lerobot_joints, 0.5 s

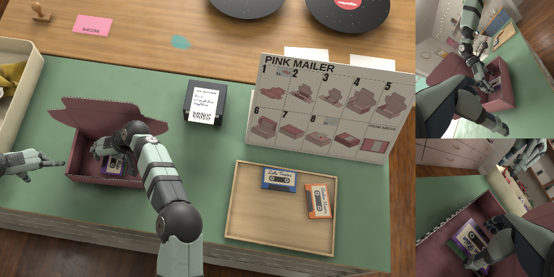R joints 111 3 32 58 -7 -46 -71, 599 11 41, 0 0 -100, 10 99 0, 75, tips 13 -4 104, 18 83 105, 3 83 105, -10 83 102. L joints 139 42 30 101 6 -32 -78, 527 159 138, 8 -16 -98, -41 90 -18, 61, tips 13 11 103, 13 -89 104, 5 -37 62, -8 -33 56. Torso joints 618. Base. Camera 224 -263 1100, 38 0 -92, 1 -100 1
{"right_j1.pos": 111.1, "right_j2.pos": 2.7, "right_j3.pos": 32.4, "right_j4.pos": 58.3, "right_j5.pos": -6.8, "right_j6.pos": -46.2, "right_j7.pos": -71.2, "right_grip.pos": 93, "right_thumb_x.pos": 12.8, "right_thumb_y.pos": -4.3, "right_thumb_z.pos": 104.3, "right_index_x.pos": 17.6, "right_index_y.pos": 82.8, "right_index_z.pos": 105.4, "right_middle_x.pos": 3.4, "right_middle_y.pos": 83.2, "right_middle_z.pos": 105.2, "right_ring_x.pos": -10.2, "right_ring_y.pos": 83.3, "right_ring_z.pos": 102.1, "left_j1.pos": 139.5, "left_j2.pos": 42.3, "left_j3.pos": 30.3, "left_j4.pos": 100.9, "left_j5.pos": 6.4, "left_j6.pos": -32.3, "left_j7.pos": -78.1, "left_grip.pos": 76, "left_thumb_x.pos": 12.8, "left_thumb_y.pos": 10.6, "left_thumb_z.pos": 103.2, "left_index_x.pos": 12.9, "left_index_y.pos": -89.1, "left_index_z.pos": 103.8, "left_middle_x.pos": 5.2, "left_middle_y.pos": -36.7, "left_middle_z.pos": 62.4, "left_ring_x.pos": -8.1, "left_ring_y.pos": -33.3, "left_ring_z.pos": 55.7, "t1.pos": 617.6, "forward.pos": 0.0, "left.pos": 0.0, "turn_left.pos": 0.0}

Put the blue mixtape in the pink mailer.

{"right_j1.pos": 124.2, "right_j2.pos": 10.7, "right_j3.pos": 30.6, "right_j4.pos": 72.5, "right_j5.pos": -5.8, "right_j6.pos": -44.5, "right_j7.pos": -68.1, "right_grip.pos": 93, "right_thumb_x.pos": 12.6, "right_thumb_y.pos": -4.3, "right_thumb_z.pos": 104.2, "right_index_x.pos": 17.6, "right_index_y.pos": 82.8, "right_index_z.pos": 105.4, "right_middle_x.pos": 3.4, "right_middle_y.pos": 83.0, "right_middle_z.pos": 105.2, "right_ring_x.pos": -10.2, "right_ring_y.pos": 83.3, "right_ring_z.pos": 102.1, "left_j1.pos": 139.5, "left_j2.pos": 42.3, "left_j3.pos": 30.3, "left_j4.pos": 101.0, "left_j5.pos": 6.5, "left_j6.pos": -32.2, "left_j7.pos": -78.0, "left_grip.pos": 75, "left_thumb_x.pos": 13.3, "left_thumb_y.pos": 9.9, "left_thumb_z.pos": 103.6, "left_index_x.pos": 12.6, "left_index_y.pos": -88.7, "left_index_z.pos": 103.7, "left_middle_x.pos": 5.2, "left_middle_y.pos": -36.7, "left_middle_z.pos": 62.8, "left_ring_x.pos": -8.1, "left_ring_y.pos": -33.3, "left_ring_z.pos": 55.6, "t1.pos": 617.5, "forward.pos": 0.0, "left.pos": 0.0, "turn_left.pos": 0.0}
